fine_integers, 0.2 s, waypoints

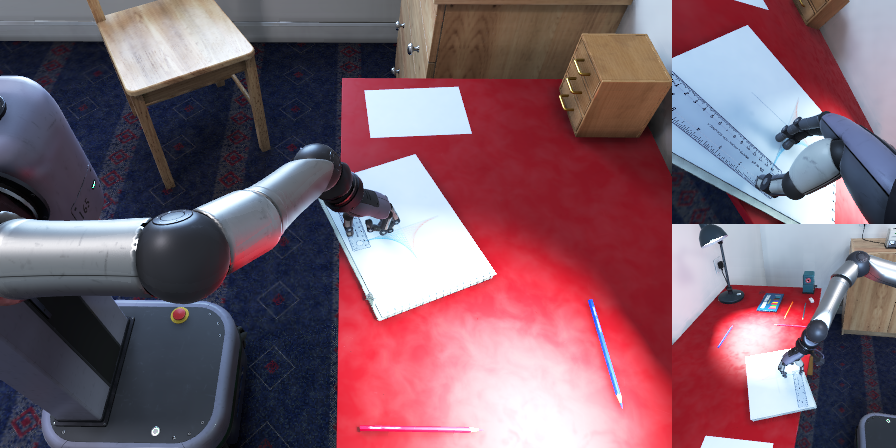R 537 58 769, -7 -5 -100, 97 21 -8, 44, tips 12 11 105, 20 67 106, 5 67 105, -8 34 54. Camera 497 -484 1523, -1 59 -81, 100 2 -1
53688,5765,76866,-19485,-24262,1255,4378,1223,1103,10461,2017,6736,10570,531,6746,10513,-812,3373,5436

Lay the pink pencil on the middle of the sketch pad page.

53818,5802,76989,-19363,-24371,1099,4410,1211,1089,10462,2013,6761,10566,560,6797,10514,-812,3422,5569
